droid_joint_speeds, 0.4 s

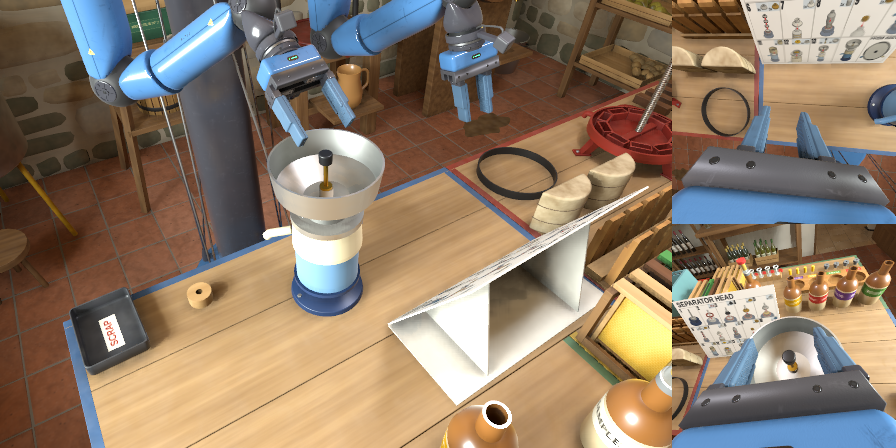R joints -47 -9 133 -35 -78 -146, 445 -3 385, 84 8 -54, 9 -100 -1, 79. L joints 20 -3 129 0 -106 151, 434 344 302, 32 12 -94, -13 -98 -17, 39. Torso joints 815. Base. Camera 987 -316 776, -61 38 -69, 52 85 1

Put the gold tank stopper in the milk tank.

[0.00, 0.00, 0.00, 0.00, 0.00, 0.00, 0.00, 0.00, 0.00, 0.00, 0.00, 0.00, 0.00, 0.59, 0.000, 0.000, 0.000, 0.000]
